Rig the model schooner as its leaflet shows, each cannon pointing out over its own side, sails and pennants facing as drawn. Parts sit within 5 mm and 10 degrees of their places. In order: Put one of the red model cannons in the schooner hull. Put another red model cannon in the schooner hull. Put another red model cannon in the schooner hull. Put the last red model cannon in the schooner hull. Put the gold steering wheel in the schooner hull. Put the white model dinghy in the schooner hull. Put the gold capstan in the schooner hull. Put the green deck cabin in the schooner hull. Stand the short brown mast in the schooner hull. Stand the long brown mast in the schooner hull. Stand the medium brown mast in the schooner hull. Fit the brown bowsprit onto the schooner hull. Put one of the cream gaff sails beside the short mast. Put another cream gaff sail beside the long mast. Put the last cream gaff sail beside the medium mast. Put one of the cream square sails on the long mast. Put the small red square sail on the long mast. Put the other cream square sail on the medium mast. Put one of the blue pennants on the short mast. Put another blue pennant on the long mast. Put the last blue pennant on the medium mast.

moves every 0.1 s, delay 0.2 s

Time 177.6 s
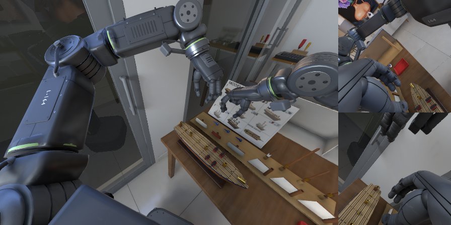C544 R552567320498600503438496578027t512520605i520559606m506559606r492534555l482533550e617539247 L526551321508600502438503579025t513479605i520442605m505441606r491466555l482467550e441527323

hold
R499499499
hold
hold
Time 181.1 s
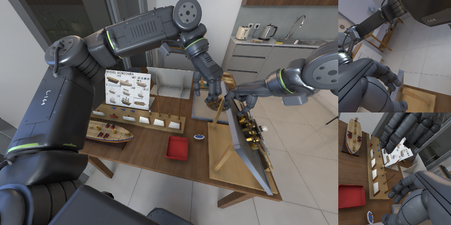C544 R552562317498600502438497578027t512520605i520559606m506559606r492534555l482533550e618538245 L525551321508600502438504579025t513479605i520442605m505441606r491466555l482467550e441527322

hold
hold
hold
L492509495500496500500t500506500i500495500m500495500
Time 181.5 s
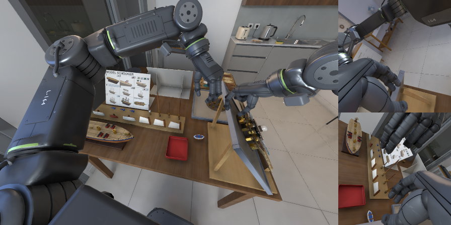C544 R552562317498600502438497578027t512520605i520559606m506559606r492534555l482533550e617538245 L526551321508600502438503579025t513479605i520442605m505441606r491466555l482467550e441527323

L485519491500491500500t500510500i500490500m500490500
L475532487499485500500
L469540485499481500500e451514491
L468545486499478500500
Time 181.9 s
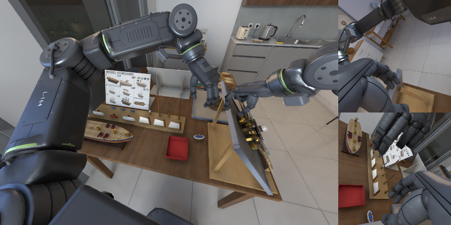C544 R552562317497600502438497578027t512520605i520559606m506559606r492534555l482533550e617538245 L523555319507600502433503575039t513486605i520435605m505434606r491466555l482467550e437528322

L472545489499477500500t500501500
L479542494498476500500
L485538499498476500500
L491534504499476500500
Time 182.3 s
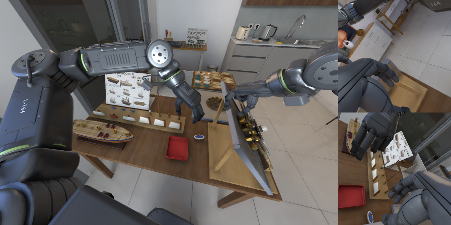C544 R553562317498600502438497578027t512520605i520559606m506559606r492534555l482533550e618538245 L513570315507600503416504555045t513489605i520432605m505431606r491466555l482467550e421533319

L496531508499476500500e488504494
L500529511499476500500e494501497
L504527514499476500500e500499500
L506526516500476500500e506500503
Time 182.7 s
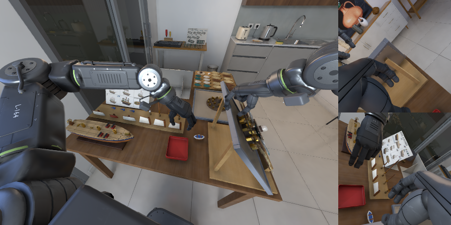C544 R553562317498600502438497578027t512520605i520559606m506559606r492534555l482533550e618538245 L510582317505600503404504528046t513490605i520432605m505431606r491466555l482467550e413537316

L509525519500476500500e510497505
L512525520500476500500
L515524521500476500500
L516524522500476500500
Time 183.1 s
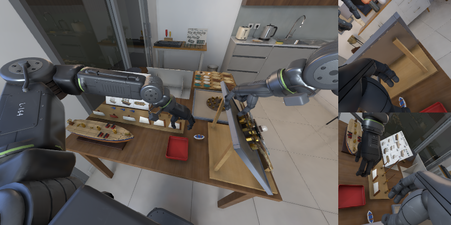C544 R553562317498600502438497578027t512520605i520559606m506559606r492534555l482533550e618538245 L513592323504600503400504500046t513490605i520432605m505431606r491466555l482467550e414536316

L517523522500475500500
L518524522500475500500
L519524522500475500500
L519525523500476500500
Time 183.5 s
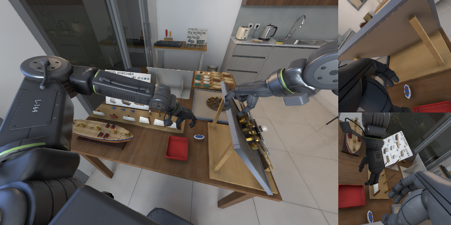C544 R553562317498600502438497578027t512520605i520559606m506559606r492534555l482533550e618538245 L518600331503600503404503472046t513490605i520432605m505431606r491466555l482467550e421537320

L519526523500476499500
L520527523500475500500
L520527522500475500500
L521528522500475500500e538521509
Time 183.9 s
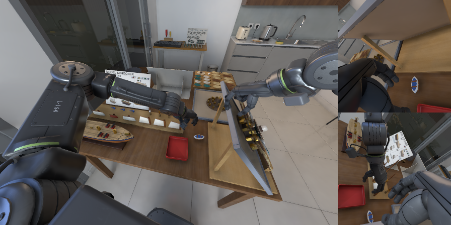C544 R552562317498600502438497578027t512520605i520559606m506559606r492534555l482533550e618538245 L524609339502600502416503446046t513490605i520432605m505431606r491466555l482467550e430542324

L520529522501475500500e538521507
L520530522501475500500
L519531522500475500500
L519533521500475500500
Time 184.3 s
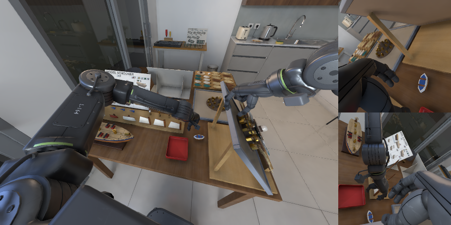C544 R552562317498600502438497578027t512520605i520559606m506559606r492534555l482533550e618538245 L531620347501600501435502424046t513490605i520432605m505431606r491466555l482467550e442549327

L519535520500476500500
L518537517500476500500e543528495
L517538515500475500500
L516540513500476500500
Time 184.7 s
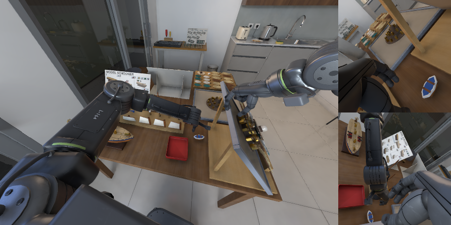C544 R552562317498600502438497578027t512520605i520559606m506559606r492534555l482533550e618538245 L538631354501600500460501408046t513490605i520432605m505431606r491466555l482467550e455558328

L514542512500477501500
L510539509500481501500
L507532506500486500500
L503520503501491500500
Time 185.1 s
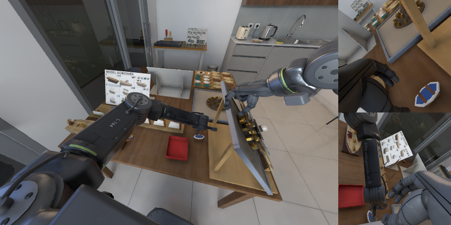C544 R552562317498600502438497578027t512520605i520559606m506559606r492534555l482533550e617537245 L543645359500600499486499401046t513490605i520432605m505431606r491466555l482467550e469568324

L501510500
hold
L499500499
hold
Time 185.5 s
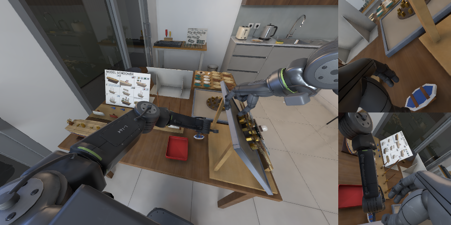C544 R552562317498600502438497578027t512520605i520559606m506559606r492534555l482533550e617537245 L544652360500600500496500400046t513490605i520432605m505431606r491466555l482467550e476575321

hold
hold
hold
L498499500
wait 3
L503504497500501500500
L508510495
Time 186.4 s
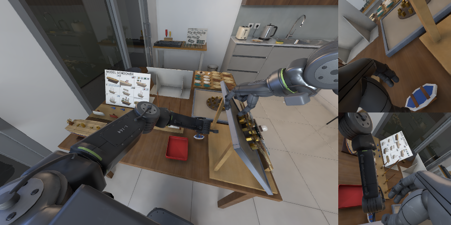C544 R552562317498600502438497578027t512520605i520559606m506559606r492534555l482533550e617537245 L544652361500600500496500400046t513490605i520432605m505431606r491466555l482467550e476575320

L511517492499501500500
L511520492e518512487
L508520493
L504516496
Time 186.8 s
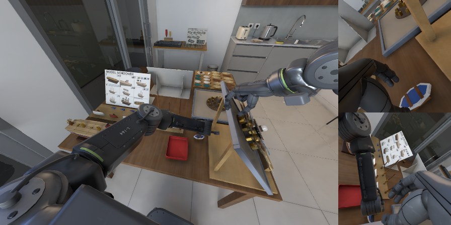C544 R552562317498600502438497578027t512520605i520559606m506559606r492534555l482533550e618537245 L547655360500600500496500400046t513490605i520432605m505431606r491466555l482467550e479578319

L500511498
hold
L499501499
hold
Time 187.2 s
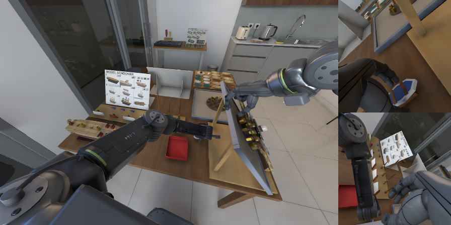C544 R552562317498600502438497578027t512520605i520559606m506559606r492534555l482533550e617538245 L549661358500600499495499400046t513490605i520432605m505431606r491466555l482467550e483581315

L499499499
hold
Lt500495500i500505500m500506500
L500499500
L501499500t500495500i500505500m500506500
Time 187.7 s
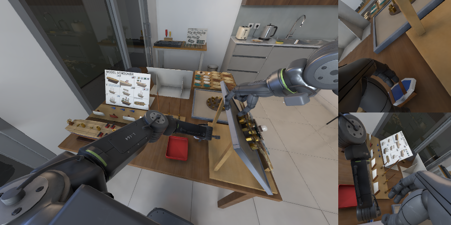C544 R552562317498600502438497578027t512520605i520559606m506559606r492534555l482533550e617538245 L549662358500600499495499400045t513490605i520432605m505432606r491466555l482467550e483582315

Lt500496500i500505500m500506500
Lt500496500i500505500m500506500
Lt500496500i500505500m500506500
Lt500496500i500505500m500506499
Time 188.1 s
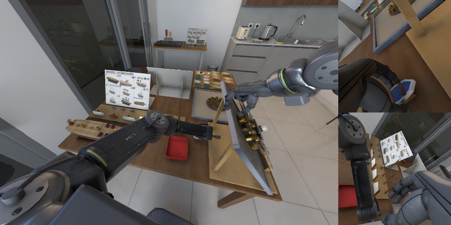C544 R552562317498600502438497578027t512520605i520559606m506559606r492534555l482533550e617538245 L549662358500600499495499400032t513484605i520439605m505440606r491466555l482467550e484582315

Lt499500500i500505500m500501499
Lt500499500i500501500m500502499
Lt500493499i500501500m500503499
Lt501488498i499503499m500505499r500500498l500500498
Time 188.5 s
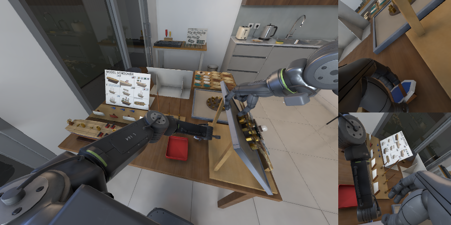C544 R552562317498600502438497578027t512520605i520559606m506559606r492534555l482533550e617538245 L550662358500600499495499400027t513483605i520444606m505444605r491466555l482467550e484582315

Lt501486497i499505498m500506498l501500498
L498498499t501486496i499506498m500508497r500500498
L498491499500501499500t501484496i499507498m499509497r500500498l501499498
L497481500t501484496i499508498r500500498
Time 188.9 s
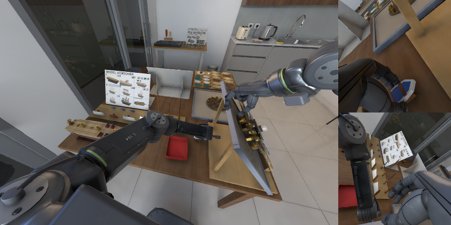C544 R552562317498600502438497578027t512520605i520559606m506559606r492534555l482533550e617538245 L550662358500600499495499400025t513481605i520443605m505444605r492466553l482467548e484582315

L491470502500502500500r500500498l500500498
L483462505500504500500r500500498l500500498
L473457509500506500500e464468523
L464455512500507500500r500500498l500500498
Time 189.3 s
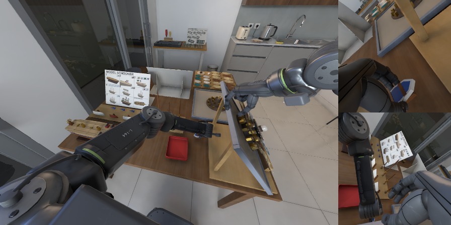C544 R552562317497600502438497578027t512520605i520559606m506559606r492534555l482533550e617538245 L548655358500600499494499400024t513481604i520444605m505445605r492466551l482467546e481579318

L458455515500507500500
L454458518499508500500
L452461521499508500500r500499499l500499499e448471510
L449465523499508500500e449474506
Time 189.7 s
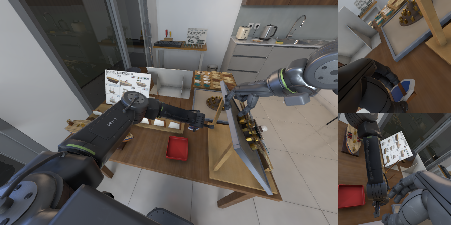C544 R552562317497600502438497578027t512520605i520559606m506559606r492534555l482533550e618538245 L537640363500600500486500401024t513481604i520444605m505445605r492466549l482467544e466568325

L447470524500508500500e447478501
L446474524500508500500e450482498
L447479523500508501500r500499499l500499499e454484495
L450482521500507501500
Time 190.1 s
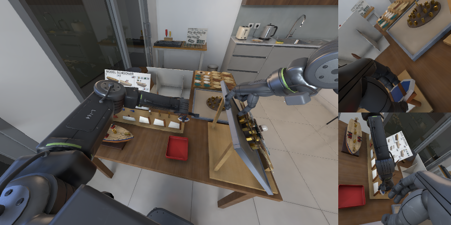C544 R552562317497600502438497578027t512520605i520559606m506559606r492534555l482533550e618538245 L520629371501600500476500403024t513481604i520444605m504445605r492465548l482466543e448558328

L459485517500506500500
L469488513499505500500
L482492508
hold
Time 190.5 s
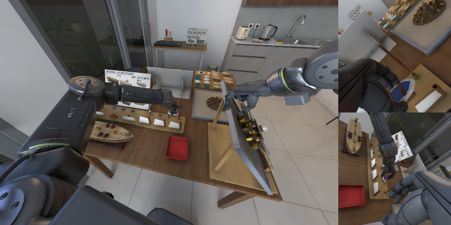C544 R553562317498600502438497578027t512520605i520559606m506559606r492534555l482533550e618537245 L504623378500600500468500405024t513481604i520444605m504445605r492464547l482465542e433553326

L497498500
hold
hold
hold
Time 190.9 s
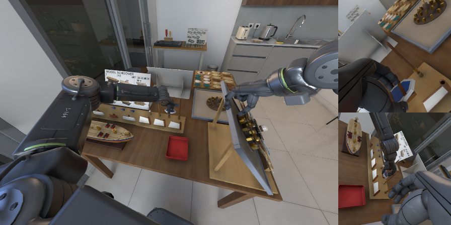C544 R552562317498600502438497578027t512520605i520559606m506559606r492534555l482533550e618537245 L501622380500600499466499406024t513481604i520444605m504445605r492464547l482465542e429553325

Lt500484496
hold
L501500498
hold
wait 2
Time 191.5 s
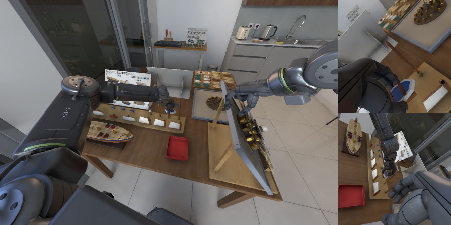C544 R552562317498600502438497578027t512520605i520559606m506559606r492534555l482533550e618537245 L501622380500600499467499406024t513481604i520444605m504445605r492464547l482465542e429553325

B500500501
B499501508
B497503523
B495505539
B494506552
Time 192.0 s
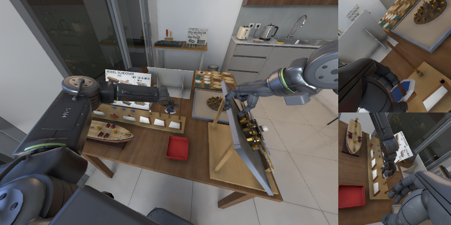C544 R552562317497600502438497578027t512520605i520559606m506559606r492534555l482533550e617537245 L501622379500600499467499406024t512481604i520444605m504445605r492464547l482465542e429553325

B493507561
B492508567
B491509568
B492508565
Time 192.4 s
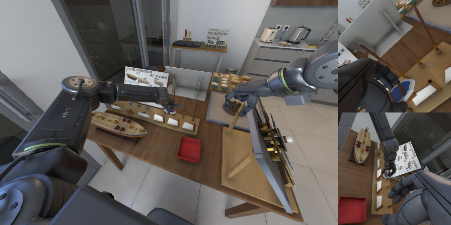C544 R552562317498600502438497578027t512520605i520559606m506559606r492534555l482533550e618537245 L501622379500600499467499406024t512481604i520444605m504445605r492464547l482465542e429553324

B493507557
B494506546
B496504532
B498502516
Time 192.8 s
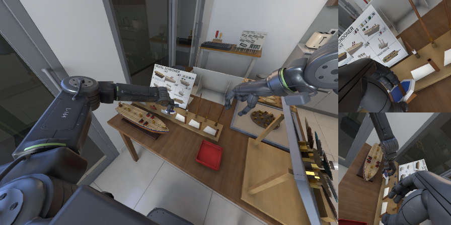C544 R553562317498600502438497578027t512520605i520559606m506559606r492534555l482533550e618537245 L501622379500600499467499406024t512481604i520444605m504445605r492464547l482465542e429553325

hold
hold
hold
hold
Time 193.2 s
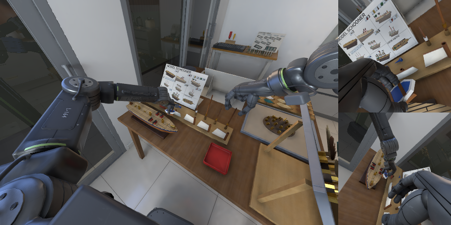C544 R553562317498600502438497578027t512520605i520559606m506559606r492534555l482533550e618537245 L501622380500600499466499406024t512481604i520444605m504445605r492464547l482465542e429553325

hold
L490501503500502500500
L480502508500503500500
L466503515500505500500
